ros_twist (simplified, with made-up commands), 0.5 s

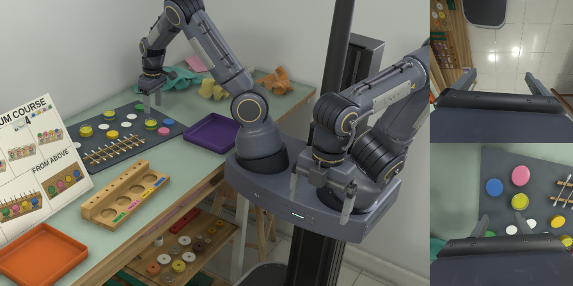R 29 -626 67, 0 -1 -100, 99 16 0, 58. L 396 203 264, 0 0 -100, 0 100 0, 110. Base. Camera 1292 570 977, -69 -50 -52, -61 79 5

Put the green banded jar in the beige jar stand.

right_twist: {linear: {x: 0.079, y: 0.055, z: -0.002}, angular: {x: 0.00, y: 0.00, z: 0.00}}
right_gripper: {position: 0.058}
left_twist: {linear: {x: 0.000, y: 0.001, z: 0.000}, angular: {x: 0.00, y: 0.00, z: 0.00}}
left_gripper: {position: 0.110}
cmd_vel: {linear: {x: 0.000, y: 0.000}, angular: {z: 0.000}}
